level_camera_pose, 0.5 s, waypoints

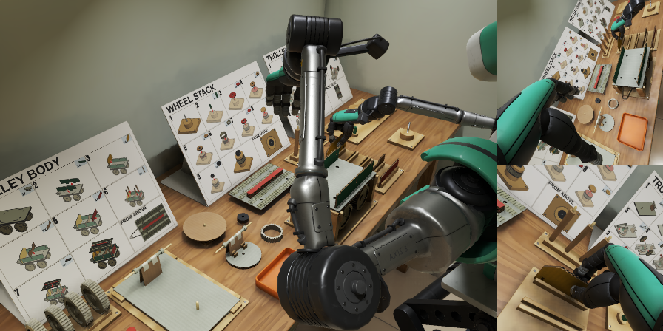R 281 753 1267, -11 99 9, -78 -14 61, 2, tips 15 37 125, 24 53 126, 7 54 126, -10 40 66, -22 39 59. L 91 399 732, 0 100 0, 13 0 -99, 96, tips 15 12 123, 21 -106 124, 4 -106 125, -13 -107 122, -28 -104 102. Base. Camera 812, 0 55 83, 100 -1 0
R570688567489599509422486561002t500500500i500500500m500500500r500500500l500500500 L523600433500600500513500401096t500500500i500500500m500500500r500500500l500500500 B500500500

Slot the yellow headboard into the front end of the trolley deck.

R569665565489599508417486554000t500508497i499496498m499496498r500500495l501500496
